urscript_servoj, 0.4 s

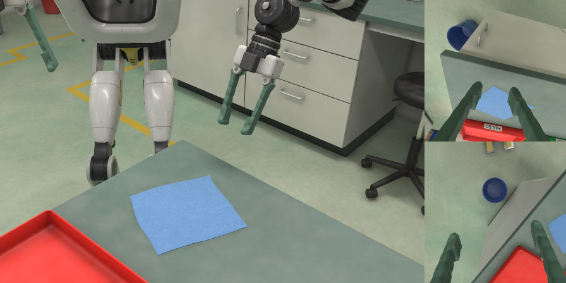R joints 145 17 -101 96 -84 23 168, 557 -122 1065, 0 0 -100, 0 100 0, 124. L joints 74 59 -36 121 -82 -14 95, 537 314 915, 32 -34 -88, 66 75 -5, 48. Torso joints 412. Camera 1388 230 1408, -84 3 -54, 3 100 0
servoj([2.5357, 0.3002, -1.7698, 1.6833, -1.4602, 0.4024, 2.9344]) # right
rq_move(0) # right
servoj([1.2837, 1.0356, -0.6251, 2.1089, -1.4362, -0.2485, 1.6605]) # left
rq_move(157) # left
set_torso([0.412])

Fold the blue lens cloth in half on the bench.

servoj([2.5394, 0.3009, -1.7677, 1.6837, -1.4617, 0.4048, 2.9340]) # right
servoj([1.6598, 0.8874, -1.0609, 1.9568, -1.4647, -0.2259, 1.6659]) # left
rq_move(174) # left
set_torso([0.411])
